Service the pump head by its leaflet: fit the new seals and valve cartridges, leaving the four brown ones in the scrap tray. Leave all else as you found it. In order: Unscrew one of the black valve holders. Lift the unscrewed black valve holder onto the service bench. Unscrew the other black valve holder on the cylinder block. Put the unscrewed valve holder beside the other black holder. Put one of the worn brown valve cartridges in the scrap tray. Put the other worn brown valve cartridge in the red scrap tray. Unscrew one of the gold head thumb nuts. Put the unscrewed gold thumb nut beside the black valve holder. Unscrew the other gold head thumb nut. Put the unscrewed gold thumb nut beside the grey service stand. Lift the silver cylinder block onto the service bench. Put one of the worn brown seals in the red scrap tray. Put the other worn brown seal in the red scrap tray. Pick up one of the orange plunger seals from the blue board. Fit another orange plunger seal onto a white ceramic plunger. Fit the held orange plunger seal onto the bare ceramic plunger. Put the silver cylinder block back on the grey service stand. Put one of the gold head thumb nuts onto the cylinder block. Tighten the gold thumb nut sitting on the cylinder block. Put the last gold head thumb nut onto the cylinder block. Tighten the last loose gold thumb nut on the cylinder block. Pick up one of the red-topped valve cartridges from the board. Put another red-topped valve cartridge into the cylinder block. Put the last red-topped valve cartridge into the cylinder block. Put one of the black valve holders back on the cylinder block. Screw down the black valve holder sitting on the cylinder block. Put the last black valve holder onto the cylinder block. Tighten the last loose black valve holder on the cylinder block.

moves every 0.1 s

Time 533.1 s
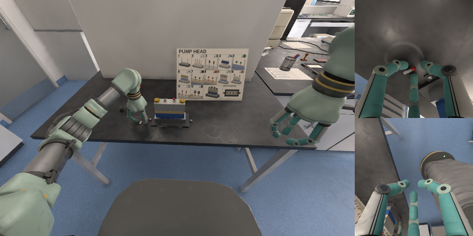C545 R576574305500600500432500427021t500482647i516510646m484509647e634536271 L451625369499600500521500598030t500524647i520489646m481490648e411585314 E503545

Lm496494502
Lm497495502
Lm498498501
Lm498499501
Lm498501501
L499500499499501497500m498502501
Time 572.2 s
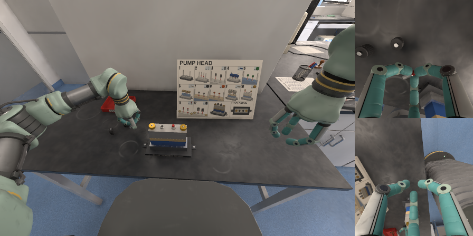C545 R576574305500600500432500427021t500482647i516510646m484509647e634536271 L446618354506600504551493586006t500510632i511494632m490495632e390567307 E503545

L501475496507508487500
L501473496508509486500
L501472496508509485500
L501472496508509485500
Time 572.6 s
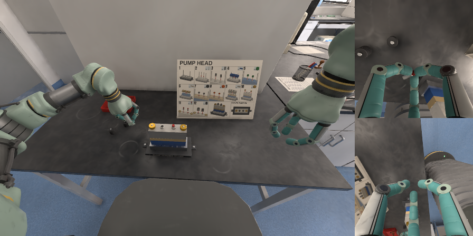C545 R576574305500600500432501427021t500482647i516510646m484509647e634536271 L447610353522597511557478579006t500510632i511494632m490495632e384567301 E503545

L502473496508509485500
L503474495509510484500
L504475495509510484500
L505477494509510484500
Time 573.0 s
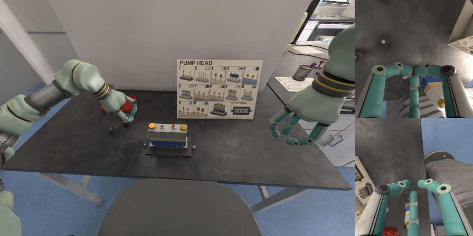C545 R576574305500600500432501427021t500482647i516510646m484509647e634536271 L449601352540590516560461570006t500510632i511494632m490495632e378568295 E503545

L507477494509510484500
L508478494509510484500
L509479494509510484500
L509480493509510483500
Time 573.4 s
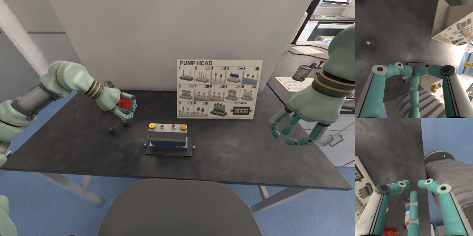C545 R576574305501600500432501427021t500482647i516510646m484509647e634536271 L452594351557580520559444558006t500510632i511494632m490495632e375570290 E503545

L509481492509510483500
L509482492509510483500e496517488
L510482491509510484500
L512483491509510484500
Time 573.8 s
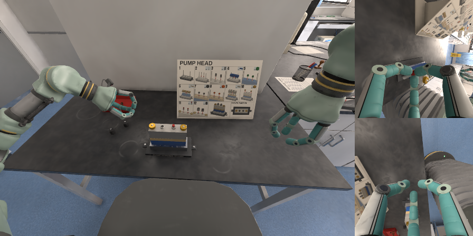C545 R576574305501600500432501427021t500482647i516510646m484509647e634536271 L456589348573566519553429546006t500510632i511494632m490495632e373575286 E503545

L514483490509509484500i495502497m505500497
L515483490509509484500
L517483489509510484500
L518483488509510484500m505501497
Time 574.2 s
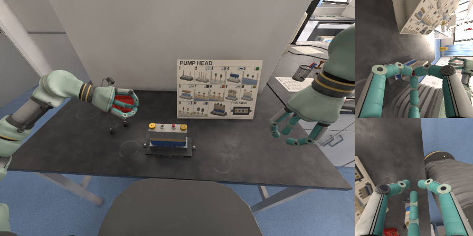C545 R576574305501600500432501427021t500482647i516510646m484509647e634536271 L460584346583552517545417534006t500510632i511494632m490495632e373580284 E503545

L519483488509510484500
L520484487508509485500
L521485486508509485500
L522488485508509485500
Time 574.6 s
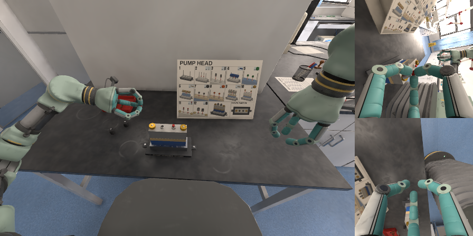C545 R576574305501600500432501427021t500482647i516510646m484509647e634536271 L467579342592536512533408522006t500510632i511494632m490495632e375586283 E503545

L523492485508509485500
L525497484508509485500
L526501484508509485500
L527507484508509485500
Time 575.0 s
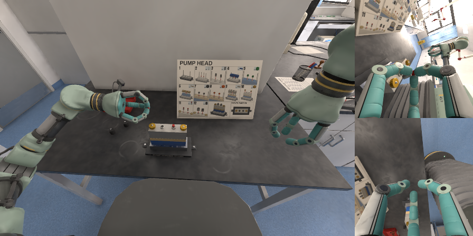C545 R576574305501600500432501427021t500482647i516510646m484509647e634536271 L476577337598517504517402509006t500510632i511494632m490495632e379595283 E503545

L526512484508509486500
L524516484507508488500
L521518485506506490500
L517517487504504493500t500499500
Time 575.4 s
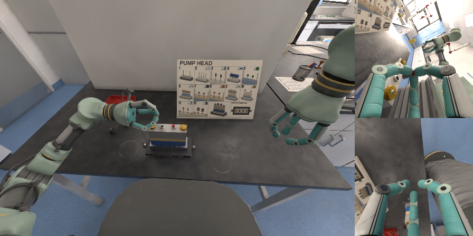C545 R576574305501600500432501427021t500482647i516510646m484509647e634536271 L484582332600504497504400501006t500510632i511494632m490495632e386606282 E503545

L513514490502503495500i494501496
hold
L504504496
L501501498t500499499
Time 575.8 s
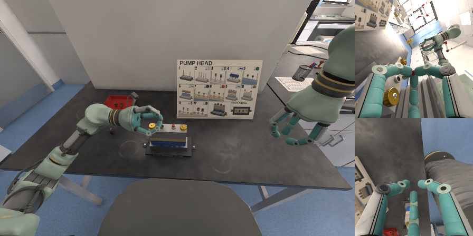C545 R576574305501600500432501427021t500482647i516510646m484509647e634536271 L486585330600501495501400500006t500510632i511494632m490495632e389610280 E503545

hold
L499499499501500500500
hold
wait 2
L501500500
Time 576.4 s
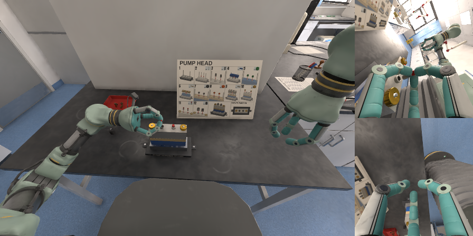C545 R576574305501600500432501427021t500482647i516510646m484509647e634536271 L486585330600501494501400499006t500510632i511494632m490495632e389610280 E503545

L501502501
L501503501
L501503500
hold
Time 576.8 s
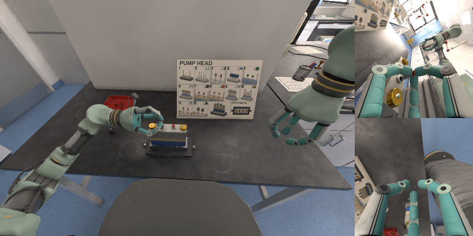C545 R576574305501600500432501427021t500482647i516510646m484509647e634536271 L486586330600501495501400499006t500510632i511494632m490495632e390610280 E503545

L500501499
hold
hold
hold
L500500498
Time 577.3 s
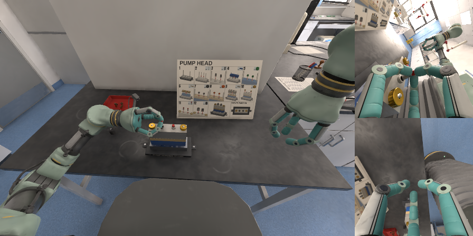C545 R576574305501600500432501427021t500482647i516510646m484509647e634536271 L487587331600501494501400499006t500510632i511494632m490495632e390611280 E503545

L500500497
hold
L500500498
L500500499
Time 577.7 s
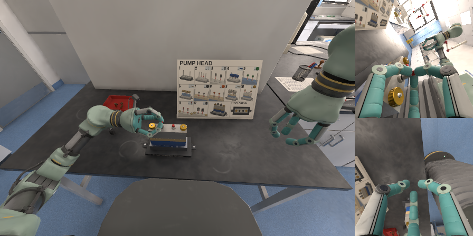C545 R576574305501600500432501427021t500482647i516510646m484509647e634536271 L487587330600501494501400499006t500510632i511494632m490495632e390611280 E503545

hold
hold
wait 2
L500500499
L500501499
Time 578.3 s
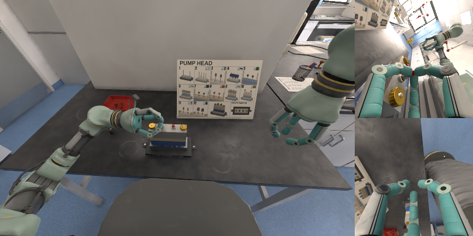C545 R576574305501600500432501427021t500482647i516510646m484509647e634536271 L487587330600501495501400499006t500510632i511494632m490495632e390611280 E503545

Li495502497m505502497
L500502499
L499502499t500498499i496502498m504502498
L499502499
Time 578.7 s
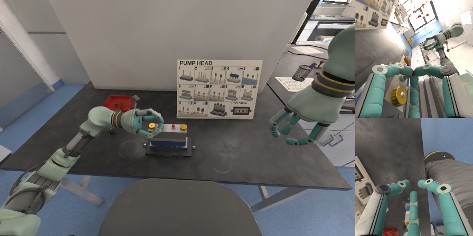C545 R576574305501600500432501427021t500482647i516510646m484509647e634536271 L487588330600501494501400499005t500510632i510494632m491495632e390611280 E503545

L499502499
hold
Lm505501497
hold
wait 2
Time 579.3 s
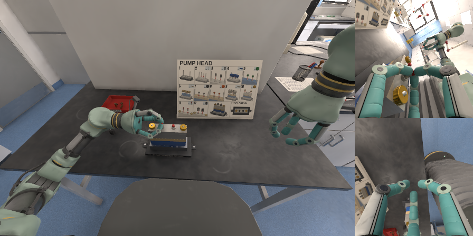C545 R576574305501600500432501427021t500482647i516510646m484509647e634536271 L487589330600501494501400499006t500510632i511495632m490495632e390612279 E503545

L500500499
L500501498
L500502498
L500502499
L500501499
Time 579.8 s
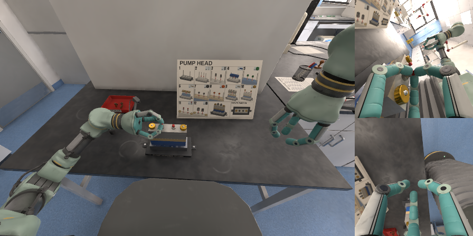C545 R576574305501600500432501427021t500482647i516510646m484509647e634536271 L487590330600501495501400499006t500510632i511495632m490495632e390612279 E503545

hold
hold
hold
L500499499t500499499i496501498m504501498
Li498500499m501500499
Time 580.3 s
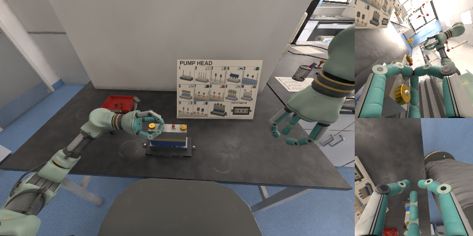C545 R576574305501600500432501427021t500482647i516510646m484509647e634536271 L487590330600501494501400499006t500510632i511495632m490495632e390612279 E503545

Lt500501500i501500500m499500500
Lt500502500i502499500m498499500
Lt500504500i503498500m497498500
Lt500505500i504498500m496498500
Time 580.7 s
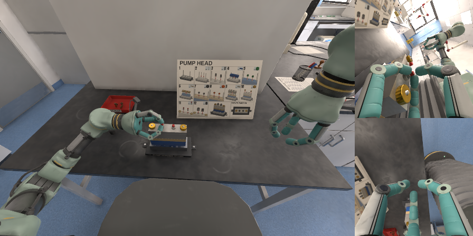C545 R576574305501600500432501427021t500482647i516510646m484509647e634536271 L487590330600501494501400499012t500513632i513493632m488494632e390612279 E503545

Lt500507500i505496500m495496500
hold
Lt500504500i502498500
hold
hold
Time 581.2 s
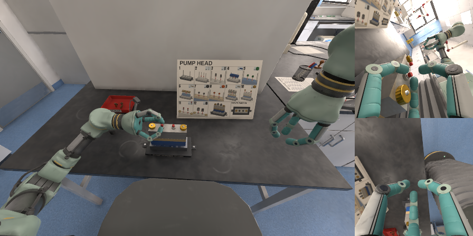C545 R576574305501600500432501427021t500482647i516510646m484509647e634536271 L487590330600501494501400499023t500520632i517490632m483491632e390612279 E503545

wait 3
L500497499
L499493498
L500487498
L499482499499499501500
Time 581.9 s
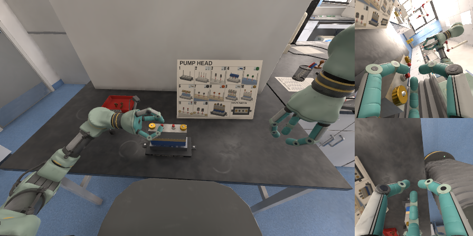C545 R576574305501600500432501427021t500482647i516510646m484509647e634536271 L487588330600501495501400499023t500520632i517490632m483491632e390612279 E503545

L496477500497496502500
L490474500494493505500
L482478502491490507500
L476483504488487509500
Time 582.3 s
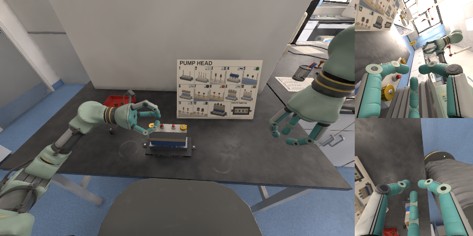C545 R576574305500600500432500427021t500482647i516510646m484509647e634536271 L483581331600507502507400506023t500520632i517490632m483491632e385606280 E503545

L472489506486485510500
L471492507485484511500
L471494506484484511500
L471495506484484512500
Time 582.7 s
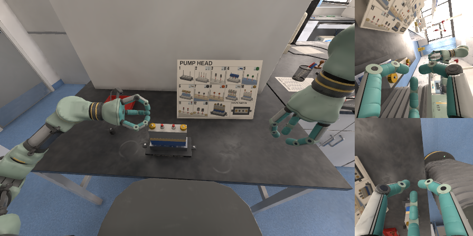C545 R576574305501600500432501427021t500482647i516510646m484509647e634536271 L474580334596520517516405525023t500520632i517490632m483491632e376596276 E503545

L471497505484484512500
L471498506485483512500
L471499506485483512500
L472500506485483512500
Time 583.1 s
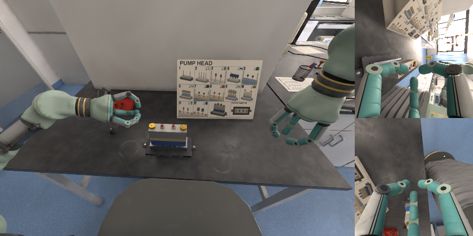C545 R576574305501600500432501427021t500482647i516510646m484509647e634536271 L465580336588537529522413545023t500520632i517490632m483491632e368584272 E503545

L472501506484484512500
L472502506484484512500
L472502507484483512500
L473502507485483512500
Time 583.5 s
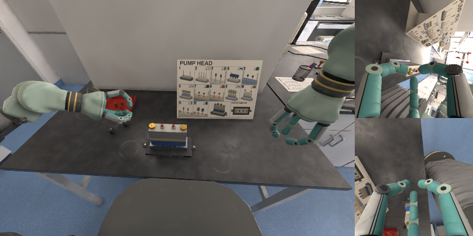C545 R576574305501600500432501427021t500482647i516510646m484509647e634536271 L455581339576554536523426563023t500520632i517490632m483491632e364575271 E503545

L473503506485483512500
L473505505485484512500
L474507506485484512500
L475508506485484512500
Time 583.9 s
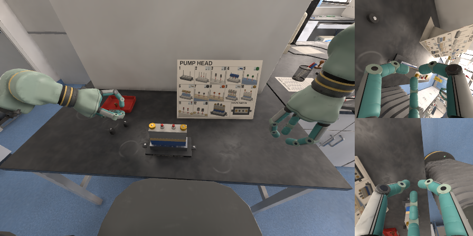C545 R576574305501600500432501427021t500482647i516510646m484509647e634536271 L446584341561569538518441578023t500520632i517490632m483491632e364570272 E503545

L476509507485483512500
L476510506484483512500
L476512506484484512500
L476514506484484512500
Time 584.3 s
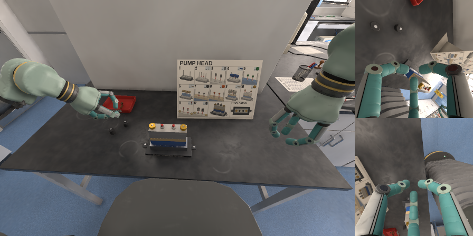C545 R576574305501600500432501427021t500482647i516510646m484509647e634536271 L439588343547581535511455589023t500520632i517490632m483491632e365567276 E503545

L476516506485484512500
L476517507485484512500
L477519507485484512500
L479521507485484512500
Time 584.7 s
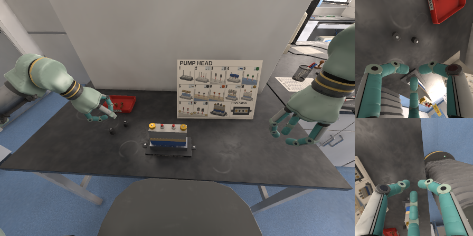C545 R576574305501600500432501427021t500482647i516510646m484509647e634536271 L430595346528592526497474597023t500520632i517490632m483491632e368565281 E503545

L480524506485483513500
L482527505485483513500
L483528504485484512500
L485529504486485511500
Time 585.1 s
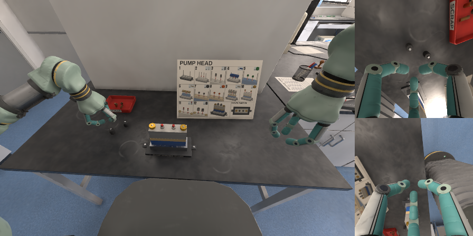C545 R576574305501600500432501427021t500482647i516510646m484509647e634536271 L423604347512598513482489598023t500520632i517490632m483491632e371564287 E503545

L487528504488487510500
L489525504490489509500
L491520503492491507500
L494514502494493505500
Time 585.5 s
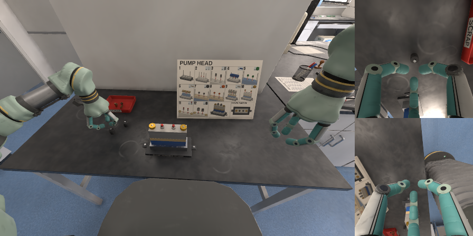C545 R576574305501600500432501427021t500482647i516510646m484509647e634536271 L419612349502600502470498595023t500520632i517490632m483491632e375565292 E503545

L496508501
hold
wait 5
L501499500
hold
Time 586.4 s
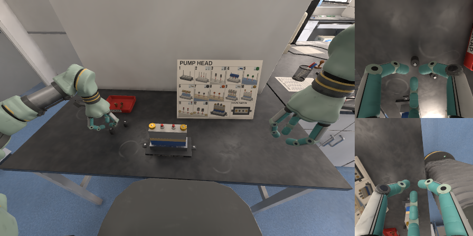C545 R576574305501600500432501427021t500482647i516510646m484509647e634536271 L419614349500600500468500595023t500520632i517490632m483491632e376565293 E503545

hold
L500499499
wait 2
Lt500503503i502499503m497498503
Lt500516511i513492511m486492511
Lt500536517i533481517m467481517
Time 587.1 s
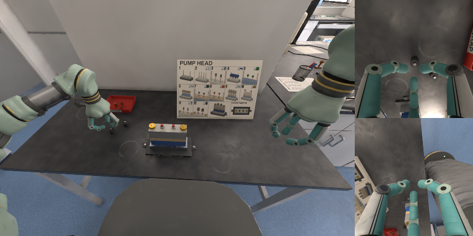C545 R576574305501600500432501427021t500482647i516510646m484509647e634536271 L419614349500600500468500595031t500524636i520489636m480488636e376565293 E503545

Lt500553512i546473512m454473512
Lt500546503i542476503m459476503
Lt500529497
hold
